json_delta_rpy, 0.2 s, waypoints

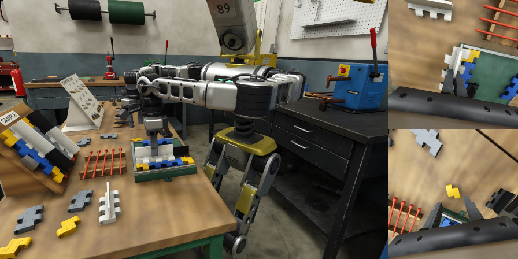R 331 -340 96, 0 0 -100, -95 -31 0, 51. L 447 0 113, 0 1 -100, -42 -91 0, 5. Base. Camera 773 540 412, -64 -69 -34, -74 67 2

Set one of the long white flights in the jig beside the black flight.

{"right": {"position": {"x": 1.0, "y": 0.0, "z": 0.8}}, "left": {"position": {"x": -25.6, "y": -67.7, "z": -5.4}, "rotation": {"roll": -0.1, "pitch": 0.0, "yaw": 0.5}, "grip": 0.00}, "base": {"forward": -0.5, "left": 0.0, "turn_left": 0.0}}
